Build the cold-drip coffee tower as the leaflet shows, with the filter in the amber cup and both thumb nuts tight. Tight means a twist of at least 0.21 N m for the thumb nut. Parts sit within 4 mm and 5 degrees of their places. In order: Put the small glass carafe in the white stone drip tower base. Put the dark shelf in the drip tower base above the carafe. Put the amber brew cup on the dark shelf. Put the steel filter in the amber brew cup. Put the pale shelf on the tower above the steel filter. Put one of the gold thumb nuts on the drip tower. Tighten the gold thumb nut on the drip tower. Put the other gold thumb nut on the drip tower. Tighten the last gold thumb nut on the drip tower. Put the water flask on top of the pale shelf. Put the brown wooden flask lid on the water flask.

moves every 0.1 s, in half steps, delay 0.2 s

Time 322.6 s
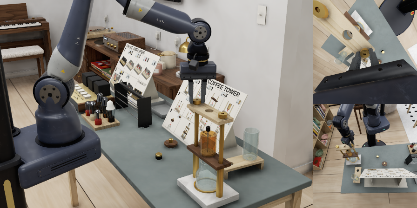C521 R533615542499600499400499504027e458518543

R498498500500580498500
R498498500500580498500
R500498498500578500500
R500498498500572500500
R500498500500544500500
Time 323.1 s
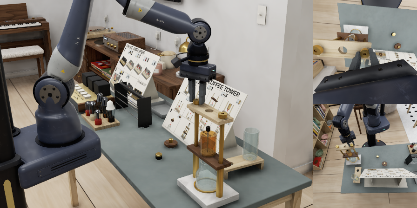C521 R532615542499600500429499571027e458518542

hold
hold
R498500500500500500515
hold
hold
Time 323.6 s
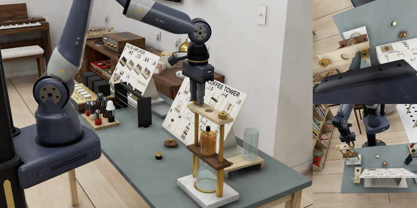C521 R532615542499600500450499587027e458518542

hold
hold
hold
R500498500
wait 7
R498500498500494500500
R498500498500472500500
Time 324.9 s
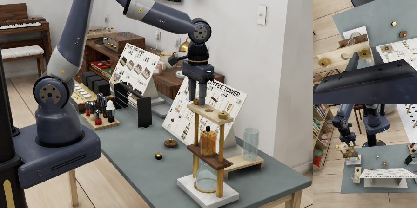C521 R532615542499600500450499587042e458518542

R498498500500450500500
R498498500500440500500
R500500500500438500500
R500500500500438500500
R498500500500438500500
